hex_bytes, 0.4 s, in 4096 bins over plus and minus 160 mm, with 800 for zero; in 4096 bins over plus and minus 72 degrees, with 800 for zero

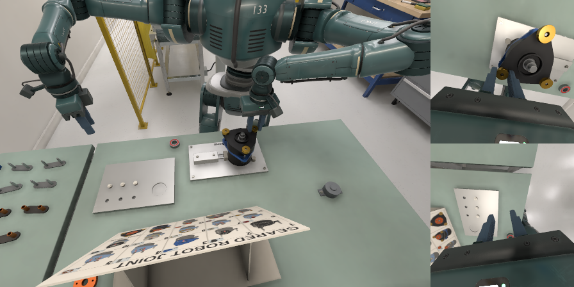R -387 413 428, -1 100 -1, -40 0 92, 33. L 131 478 481, 1 100 0, -99 1 -14, 24. Base. Camera 605, -1 76 65, 100 1 0

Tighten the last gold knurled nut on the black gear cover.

800800800800800800B257FF7FF8007F9809CFFDD8800800800
